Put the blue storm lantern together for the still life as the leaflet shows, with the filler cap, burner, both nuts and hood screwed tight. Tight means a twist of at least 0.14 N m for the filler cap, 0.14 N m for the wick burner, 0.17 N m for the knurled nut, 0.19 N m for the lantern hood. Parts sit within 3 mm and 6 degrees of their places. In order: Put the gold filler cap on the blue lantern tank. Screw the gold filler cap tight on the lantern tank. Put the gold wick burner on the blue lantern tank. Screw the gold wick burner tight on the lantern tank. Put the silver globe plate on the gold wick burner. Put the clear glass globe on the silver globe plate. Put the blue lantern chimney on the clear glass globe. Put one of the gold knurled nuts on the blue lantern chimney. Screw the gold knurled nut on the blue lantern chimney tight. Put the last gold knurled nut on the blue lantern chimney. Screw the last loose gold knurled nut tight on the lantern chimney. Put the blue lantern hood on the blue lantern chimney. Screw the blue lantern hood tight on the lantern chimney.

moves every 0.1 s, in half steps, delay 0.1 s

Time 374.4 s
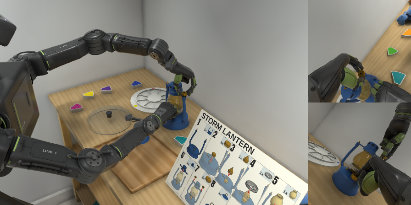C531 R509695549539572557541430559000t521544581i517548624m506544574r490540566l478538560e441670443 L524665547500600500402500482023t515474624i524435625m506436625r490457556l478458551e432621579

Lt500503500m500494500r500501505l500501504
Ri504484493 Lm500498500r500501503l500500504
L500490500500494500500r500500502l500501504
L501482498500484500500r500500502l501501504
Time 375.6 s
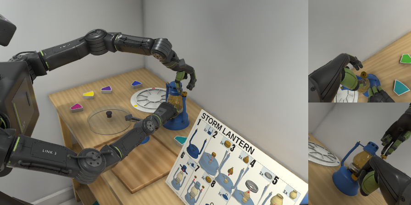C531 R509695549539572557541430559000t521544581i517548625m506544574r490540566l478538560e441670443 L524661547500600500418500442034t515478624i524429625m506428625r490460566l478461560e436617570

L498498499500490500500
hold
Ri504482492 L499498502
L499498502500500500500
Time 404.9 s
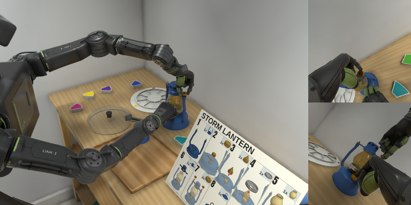C531 R509695549539572558541430559000t521544581i517548625m506544574r490540566l478538560e441670443 L524666546500600500422500438007t511469624i521438625m507456573r490459565l478460559e437619569

Lt498484497i503514496
Lt499483497i500513496
Ri504483492
Lt494498500i504497501
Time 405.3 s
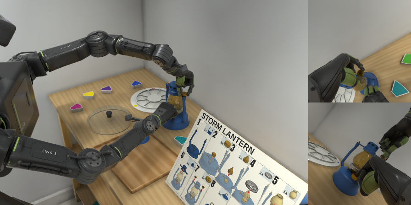C531 R509695549539572558541430559000t521544581i517549625m506544574r490540566l478538560e441670443 L524666546500600500422500438001t505466625i526444624m507456573r490459565l478460559e437619568

Lt494501499i506495501
Ri504482492 Lt496502499i505494501
Lt502505499i498492500
Lt510508500i490492500
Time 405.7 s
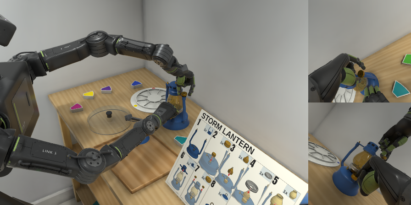C531 R509695549539572558541430559000t521544581i517548625m506544574r490540566l478538560e441670443 L524666547500600500422500437005t499467624i531439625m507456573r490459565l478460559e437619569

Lt515507500i485493500
Lt514503500i488497500
Lt508497499i494504499
Lt503489498i499511498
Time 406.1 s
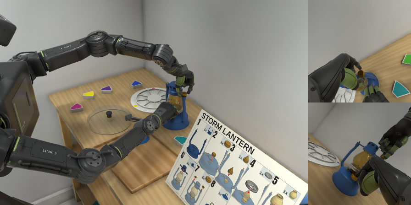C531 R509695549539572557541430559000t521544581i517547624m506544574r490540566l478538560e441670443 L524666547500600500422500437015t515474624i516431625m507456573r490459565l478460559e437619569

Lt501485497i502515497
Ri504484493 Lt498487497i502514497
Lt497488497
Lt497488496i503513496
Ri503485493 Lt496487497i504513496
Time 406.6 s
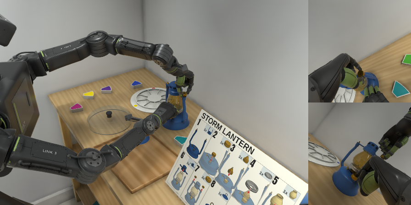C531 R509695549539572558541430559000t521544581i517547624m506544574r490540566l478538560e441670443 L524666547500600500422500438009t515470624i516436625m507456573r490459565l478460559e437619569

Lt496486497i505514496
Lt496485497i504514496
Lt497484497
Lt499483497i501513496
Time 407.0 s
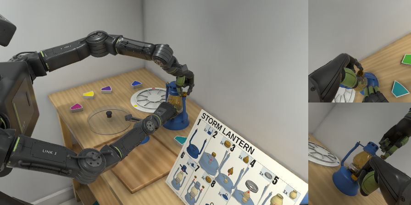C531 R509695549539572557541430559000t521544581i517548625m506544574r490540566l478538560e441670443 L524666546500600500422500438006t510468624i523440625m507456573r490459565l478460559e437619569

hold
Ri504483492 Lt495497500i504499501
Lt493500499i505495501
Lt494501499i505494501
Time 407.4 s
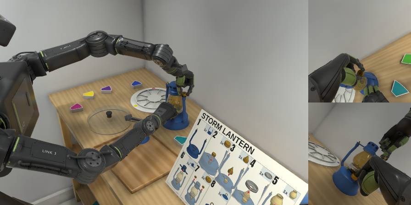C531 R509695549539572558541430559000t521544581i517549625m506544574r490540566l478538560e441670443 L524666546500600500422500438001t504466625i527444624m507456573r490459565l478460559e437619568

Ri504482492 Lt500504499i501494500
Lt508507500i493492500
Lt514508500i486492500
Lt515506500i486495500
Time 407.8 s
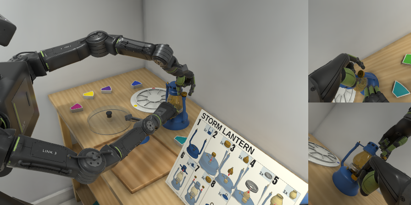C531 R509695549539572558541430559000t521544581i517547624m506544574r490540566l478538560e441670443 L524666547500600500422500437011t504471624i526434625m507456573r490459565l478460559e437619569

Ri504484493 Lt510500500i491501500
Lt505491499i498509499
Ri503484493 Lt501485497i501515497
Ri503485493 Lt497486497i502515497
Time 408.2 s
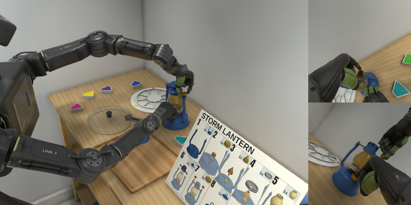C531 R509695549539572557541430559000t521544581i517547624m506544574r490540566l478538560e441670443 L524666547500600500422500437010t517471624i516435625m507456573r490459565l478460559e437619569

hold
Li503513496
Lt497487496
Lt496486496i504513495
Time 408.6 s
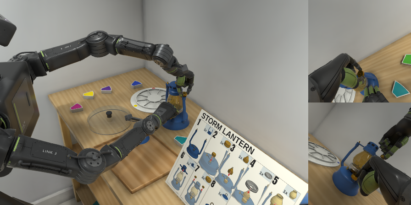C531 R509695549539572558541430559000t521544581i517548625m506544574r490540566l478538560e441670443 L524666547500600500422500438008t515469624i516437626m507456573r490459565l478460559e437619569

Lt496485497i504513496
Lt496484497i504514496
Lt498483497i503514496
Lt499483497
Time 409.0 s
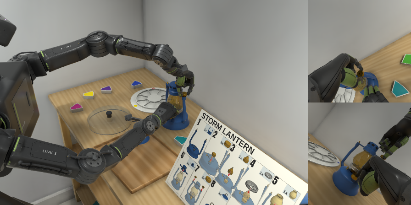C531 R509695549539572558541430559000t521544581i517548625m506544574r490540566l478538560e441670443 L524666546500600500422500438005t509468624i523440625m507456573r490459565l478460559e437619569

Lt494496499i503500500
Lt494499499i504496501
Ri504483492 Lt494501499i506495501
Lt498502500i503495501
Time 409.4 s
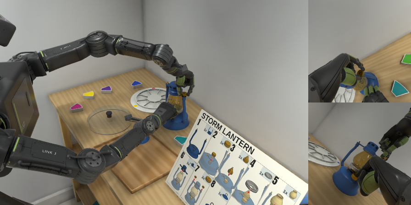C531 R509695549539572558541430559000t521544581i517549625m506544574r490540566l478538560e441670443 L524666546500600500422500438002t502466624i528442625m507456573r490459565l478460559e437619568

Lt504506500i496493500
Ri504482492 Lt512508500i488492500
Lt516507500i485494500
Ri504483492 Lt513502499i489498500
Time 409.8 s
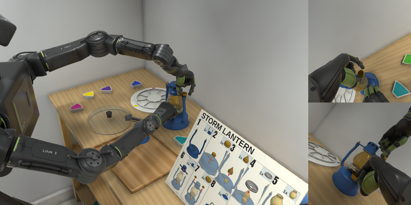C531 R509695549539572558541430559000t521544581i517548624m506544574r490540566l478538560e441670443 L524666547500600500422500437013t507473624i523433625m507456573r490459565l478460559e437619569

Ri503484493 Lt506495499i495505499
Lt502488498i500513498
Lt501485497i502516497
Lt497488497
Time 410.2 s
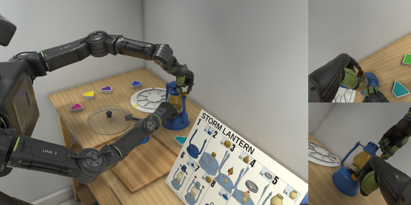C531 R509695549539572557541430559000t521544581i517547624m506544574r490540566l478538560e441670443 L524666547500600500422500437010t517470623i515435625m507456573r490459565l478460559e437619569

Ri503485493 Lt497488497
Lt496487497i503513496
Lt496486497i504513496
Li505514496
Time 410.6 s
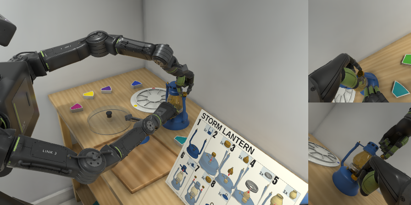C531 R509695549539572558541430559000t521544581i517548625m506544574r490540566l478538560e441670443 L524666546500600500422500438008t514469624i517437625m507456573r490459565l478460559e437619569

Lt496484497i504514496
Lt497484497i503514496
Lt498483497i501513496
Li500513496
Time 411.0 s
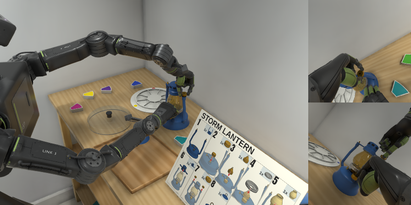C531 R509695549539572558541430559000t521544581i517548625m506544574r490540566l478538560e441670443 L524666546500600500422500438003t507467625i525442625m507456573r490459565l478460559e437619568

Lt495498499i504499500
Ri504483492 Lt494501499i506495501
Lt495502499i505493501
Lt500504500i499493501
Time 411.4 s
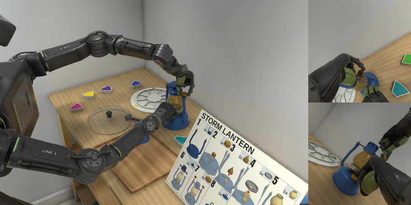C531 R509695549539572558541430559000t521544581i517548625m506544574r490540566l478538560e441670443 L524666547500600500422500437004t499467624i531440625m507456573r490459565l478460559e437619569

Ri504482492 L500500500t509507500i491492500
Ri504483492 Lt515507500i485493500
Lt515505500i487495500
Lt509498499i493502499
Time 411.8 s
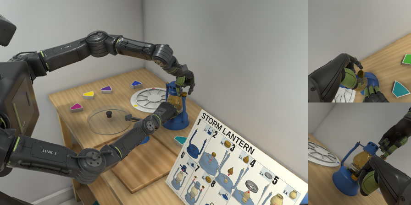C531 R509695549539572558541430559000t521544581i517548624m506544574r490540566l478538560e441670443 L524666547500600500422500437015t511473624i519432626m507456573r490459565l478460559e437619569

Lt504491498i499510498
Lt501485497i501516497
Lt498487497i502514497
Ri503484493 Lt497488497
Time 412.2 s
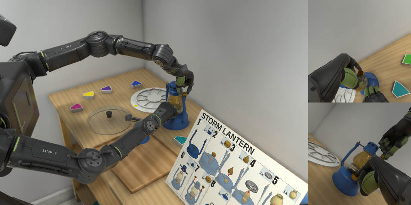C531 R509695549539572558541430559000t521544581i517548624m506544574r490540566l478538560e441670443 L524666547500600500422500437009t517470623i515436625m507456573r490459565l478460559e437619569

Lt497487497i503513496
Lt497487497i504513496
Lt496486497i504514496
Lt496485497i504514496
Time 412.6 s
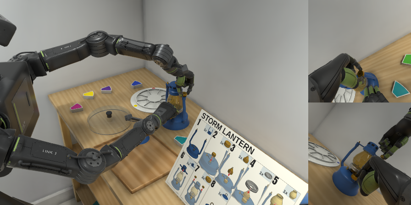C531 R509695549539572558541430559000t521544581i517548624m506544574r490540566l478538560e441670443 L524666546500600500422500438008t514469624i519437625m507456573r490459565l478460559e437619569

Ri503485493 Lt496484497i503513496
Lt498483497i502513496
Ri503484493 Li500512497
Lt495497499i504499501
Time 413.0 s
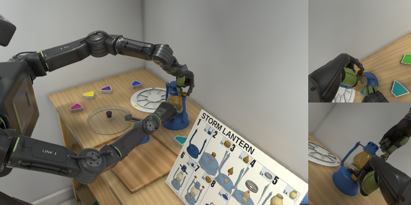C531 R509695549539572557541430559000t521544581i517549625m506544574r490540566l478538560e441670443 L524666546500600500422500438002t506467625i526443624m507456573r490459565l478460559e437619568

Lt494499499i505496501
Lt493501499i505495500
Lt498503499i502494500
Ri503485493 Lt506506500i495492500
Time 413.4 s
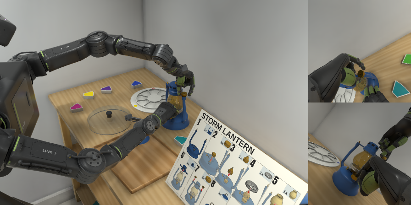C531 R509695549539572558541430559000t521544581i517547624m506544574r490540566l478538560e441670443 L524666547500600500422500437005t499468624i531439625m507456573r490459565l478460559e437619569

Lt513507500i487492500
Lt516506500i485494500
Lt511501500i490500500
Lt506494499i497507499
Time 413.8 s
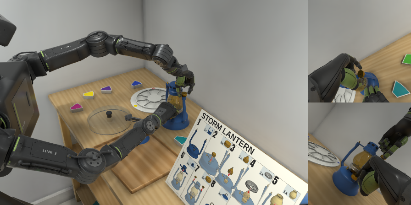C531 R509695549539572557541430559000t521544581i517548625m506544574r490540566l478538560e441670443 L524666547500600500422500437016t515474624i516431625m507456573r490459565l478460559e437619569

Lt502487498i501514498
Lt501485497i502515497
Ri503484493 Lt497488497
Lt496488496i502513496
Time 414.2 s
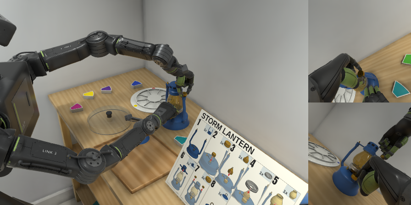C531 R509695549539572558541430559000t521544581i517548625m506544574r490540566l478538560e441670443 L524666547500600500422500438008t517470624i516436625m507456573r490459565l478460559e437619569

Lt496487496i503513496
Lt496486497i504513496
Lt496485497i504513496
Lt497484497i504514496
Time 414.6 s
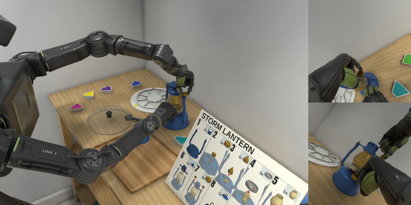C531 R509695549539572558541430559000t521544581i517548624m506544574r490540566l478538560e441670443 L524666546500600500422500438007t512469624i519438625m507456573r490459565l478460559e437619569

Ri503485493 Lt498484497
Lt499483497i501513496
Li499512497
Ri503484493 Lt494498499i504498501
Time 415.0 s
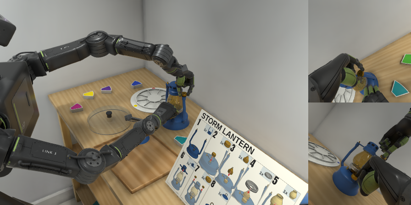C531 R509695549539572558541430559000t521544581i517549625m506544574r490540566l478538560e441670443 L524666546500600500422500438001t504466625i526444624m507456573r490459565l478460559e437619568

Ri503483492 Lt493501499i506494501
Ri503483493 Lt495502499i504493500
Lt502505500i498492500
Lt511508500i490492500
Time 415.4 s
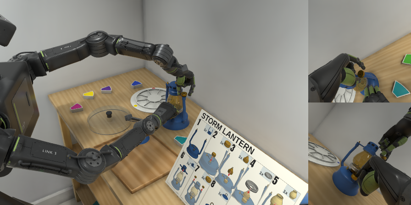C531 R509695549539572558541430559000t521544581i518548624m506544574r490540566l478538560e441670443 L524666547500600500422500437005t499467624i531438625m507456573r490459565l478460559e437619569

Ri503484493 Lt516507500i486493500
Lt514503500i488498500
Lt508497499i494504499
Ri503486494 Lt503489498i499512498
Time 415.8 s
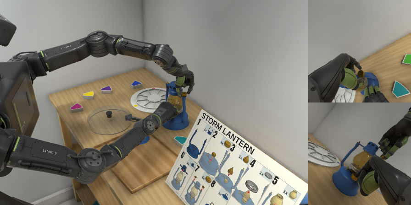C531 R509695549539572558541430559000t521544581i517547624m506544574r490540566l478538560e441670443 L524666547500600500422500437014t516473624i515432625m507456573r490459565l478460559e437619569

Lt501485497i502515497
Lt497487497i502513497
Ri503487494
Lt497487496i503513496
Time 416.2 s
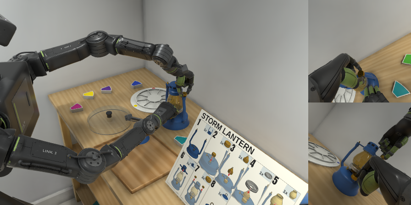C531 R509695549539572557541430559000t521544581i517547624m506544574r490540566l478538560e441670443 L524666547500600500422500438009t516470624i516436625m507456573r490459565l478460559e437619569

Lt496487496i504513496
Lt496485496i504514496
Ri503484493 Lt496485497i504514496
Lt498484497i503514496
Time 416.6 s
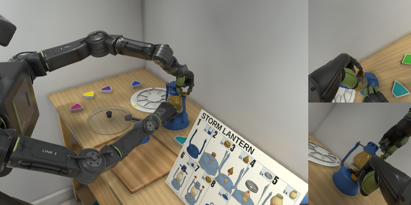C531 R509695549539572558541430559000t521544581i517549625m506544574r490540566l478538560e441670443 L524666547500600500422500437007t510469624i520438625m507456573r490459565l478460559e437619569

Lt500483497i502514496
Lt502483497i500513496
Ri503484493 Lt497497500i504500501
Lt496500500i505496501
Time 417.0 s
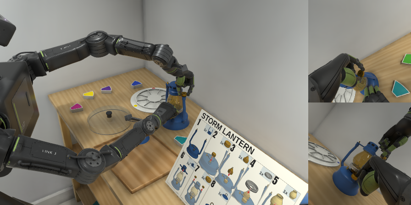C531 R509695549539572557541430559000t521544581i517549625m506544574r490540566l478538560e441670443 L524666547500600500422500437001t502465624i527443624m507456573r490459565l478460559e437619569

L502500501t496502500
Lt500504500i500494500
Ri503484493 Lt508507500i493492500
Lt514508500i486492500
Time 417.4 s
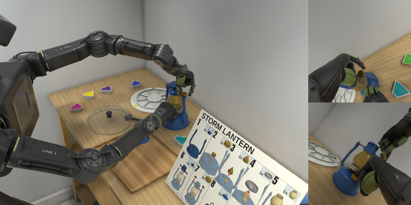C531 R509695549539572558541430559000t521544581i517548625m506544574r490540566l478538560e441670443 L524666547500600500422500437007t500468624i530437625m507456573r490459565l478460559e437619569

Lt516506500i486495500
Lt510500499i491501499
Lt505492498i498509498
Lt501485497i501515497
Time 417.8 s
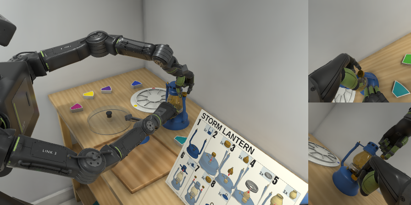C531 R509695549539572557541430559000t521544581i517548625m506544574r490540566l478538560e441670443 L524666547500600500422500437014t516473624i515432625m507456573r490459565l478460559e437619569

Lt498486497i502514497
Lt497488497
Lt497487497i503512497
Lt497487497i504513497
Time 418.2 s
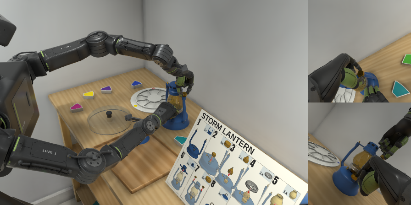C531 R509695549539572557541430559000t521544581i517548625m506544574r490540566l478538560e441670443 L524666547500600500422500437009t514470624i516437625m507456573r490459565l478460559e437619569

Ri503484493 Lt496486497i504513496
Lt497484497i504513496
Lt498483497i503514496
Ri503485493 Lt499483497i502514496
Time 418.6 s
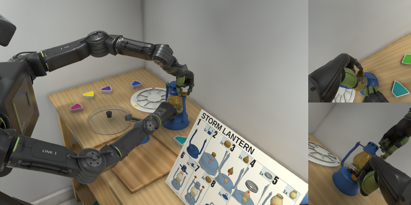C531 R509695549539572558541430559000t521544581i517548624m506544574r490540566l478538560e441670443 L524666546500600500422500438006t508469624i522439625m507456573r490459565l478460559e437619569

Lt501483497
Lt497497500i504500501
Lt496499500i505497501
Ri504483492 Lt495501499i506495500
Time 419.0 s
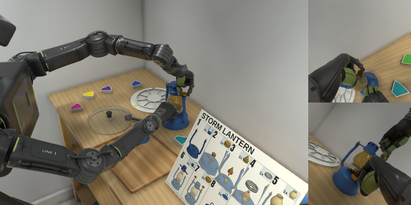C531 R509695549539572557541430559000t521544581i517549625m506544574r490540566l478538560e441670443 L524666546500600500422500437002t502466624i527443625m507456573r490459565l478460559e437619568

Lt498502499i503495500
Ri504483492 Lt505505500i496493500
Ri504482492 Lt512508500i488492500
Lt516507500i485494500
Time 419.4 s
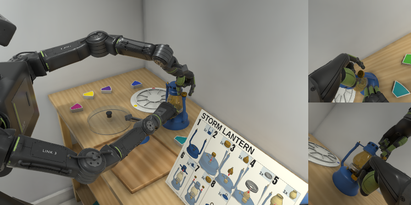C531 R509695549539572558541430559000t521544581i517548625m506544574r490540566l478538560e441670443 L524666547500600500422500437009t502470624i528435625m507456573r490459565l478460559e437619569

Ri504483492 Lt513502500i489498500
Ri503484493 Lt507495499i495505499
Lt502487498i500513498
Lt501485497i502516497
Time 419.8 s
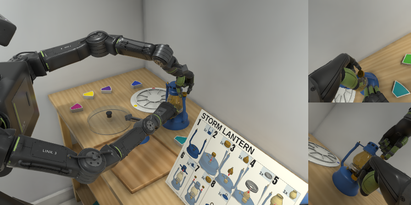C531 R509695549539572557541430559000t521544581i517547624m506544574r490540566l478538560e441670443 L524666547500600500422500437012t517472624i515434625m507456573r490459565l478460559e437619569

Ri503485493 Lt497488497i502513497
Lt496488496
Lt496487496i503512496
Lt496487497i504513496
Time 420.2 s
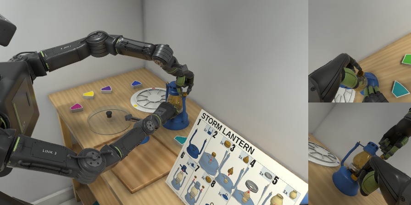C531 R509695549539572558541430559000t521544581i517548625m506544574r490540566l478538560e441670443 L524666546500600500422500438008t515469624i516437625m507456573r490459565l478460559e437619569

Lt496486497i504513496
Lt497484497i504513496
Lt498483497i503514496
Lt499483497
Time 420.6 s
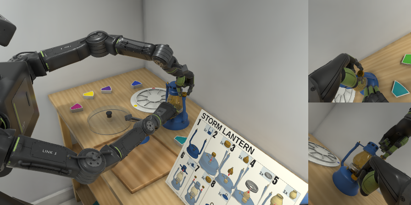C531 R509695549539572558541430559000t521544581i517548625m506544574r490540566l478538560e441670443 L524666546500600500422500438005t508468624i523440625m507456573r490459565l478460559e437619569

Li499512497
Lt495498499i504499500
Lt494501499i506496500
Li505494500
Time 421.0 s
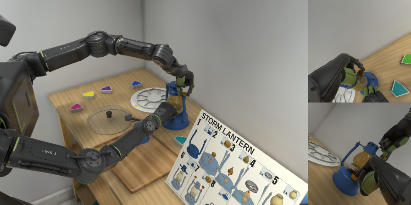C531 R509695549539572558541430559000t521544581i517548625m506544574r490540566l478538560e441670443 L524666546500600500422500437002t501466624i529442625m507456573r490459565l478460559e437619568

Lt501504500i500493501
Ri504483492 Lt509507500i491492500
Lt515508500i485493500
Lt515505500i487495500
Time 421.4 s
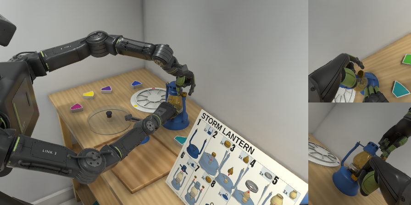C531 R509695549539572558541430559000t521544581i517548625m506544574r490540566l478538560e441670443 L524666547500600500422500437013t508473624i522432625m507456573r490459565l478460559e437619569

Lt509498499i493502500
Lt504490498i499510498
Lt501485497i501516497
Lt498487497i502514497
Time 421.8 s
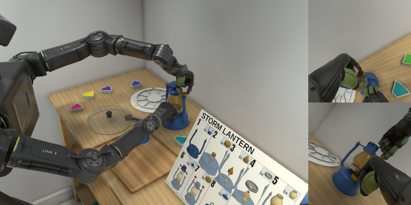C531 R509695549539572558541430559000t521544581i517548624m506544574r490540566l478538560e441670443 L524666547500600500422500437010t517470623i516435625m507456573r490459565l478460559e437619569

Lt497488497
Lt497488497i503513496
L499500502t496487497i503513496
Lt496486497i504513496
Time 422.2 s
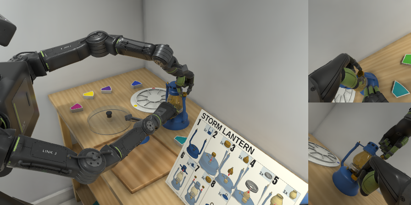C531 R509695549539572558541430559000t521544581i517548624m506544574r490540566l478538560e441670443 L524666546500600500422500438008t515469624i517437625m507456573r490459565l478460559e437619569

Lt496485497i504514496
Lt497484497i504514496
Ri504483492 Lt498484497i502513496
Lt500483497i500512497
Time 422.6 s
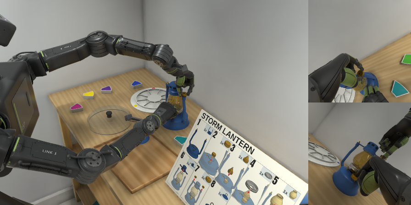C531 R509695549539572558541430559000t521544581i517548625m506544574r490540566l478538560e441670443 L524666546500600500422500438003t507467625i525443624m507456573r490459565l478460559e437619568

Lt494497499i503499501
Ri504482492 Lt494499499i505496501
Lt493501499i505494500
Lt498503500i502494500
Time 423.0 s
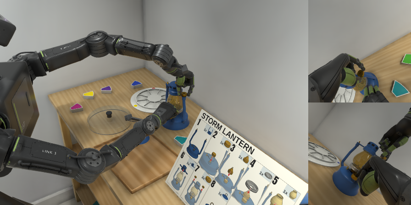C531 R509695549539572558541430559000t521544581i517548624m506544574r490540566l478538560e441670444 L524666547500600500422500437003t501466624i530441625m507456573r490459565l478460559e437619568

Ri503484493 Lt506506500i495492500
Lt513508500i487492500
Lt516506500i485494500
Lt511501499i490500500
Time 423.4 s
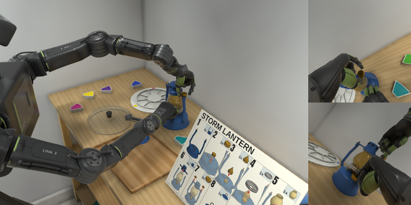C531 R509695549539572557541430559000t521544581i517547624m506544574r490540566l478538560e441670443 L524666547500600500422500437014t508473624i522432625m507456573r490459565l478460559e437619569

Ri503485494 Lt506493498i497507499
Lt502487498i501514498
Ri503486494 Lt501485497i502515497
Ri503485493 Lt498488497
